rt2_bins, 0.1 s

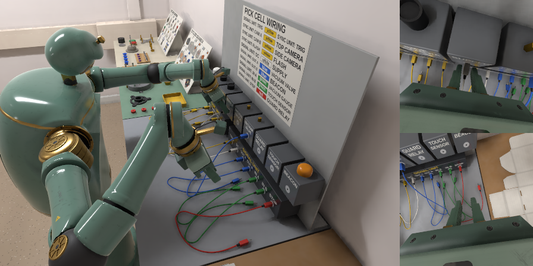R 455 -379 256, 50 0 -87, 0 -100 0, 22. L 649 38 180, 50 0 -87, 0 -100 0, 22. Camera 281 -844 742, 23 78 -58, 96 -29 0

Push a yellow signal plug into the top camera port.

0 128 128 128 128 128 128 205 119 133 134 128 128 128 205
